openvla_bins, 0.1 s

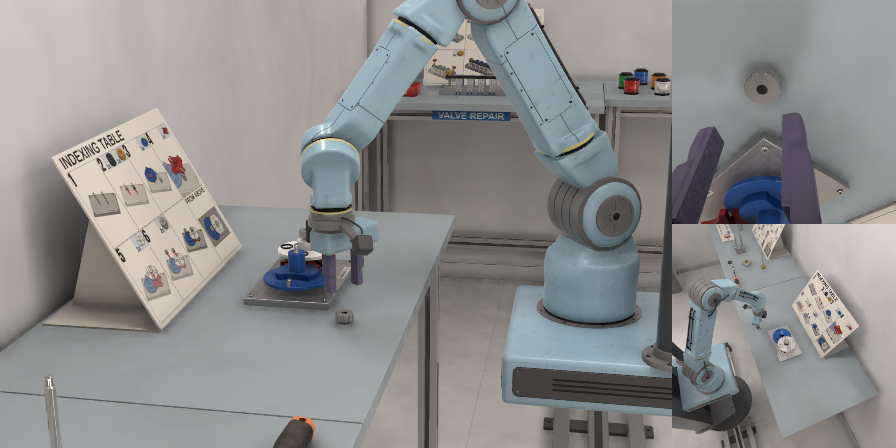R -4 89 1572, 3 96 28, -75 20 -63, 42. Base. Camera 1387, -2 -96 -28

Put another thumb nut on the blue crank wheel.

128 134 127 126 112 124 148 128 128 128
